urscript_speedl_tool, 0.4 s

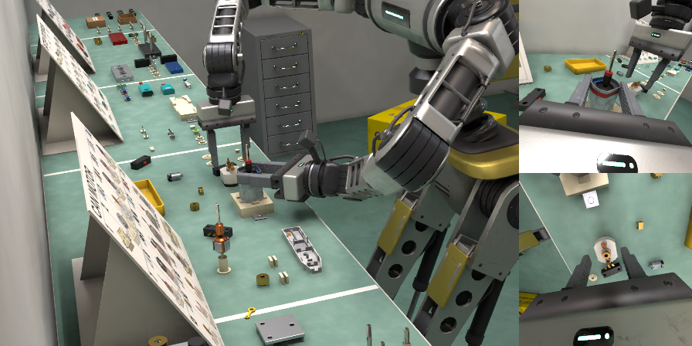R -105 586 1567, 0 100 0, -96 0 -27, 54. L -60 569 1434, -90 3 44, 44 0 90, 49. Base. Camera 642, -3 37 93, 100 8 0

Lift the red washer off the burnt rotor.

speedl(in_tool([0.008, 0.001, -0.165, -0.01, 0.00, 0.00]), a=5) # right
rq_move(157) # right
speedl(in_tool([0.000, 0.000, 0.000, 0.00, 0.00, 0.00]), a=5) # left
rq_move(164) # left
set_base([0.000, 0.000, 0.000])
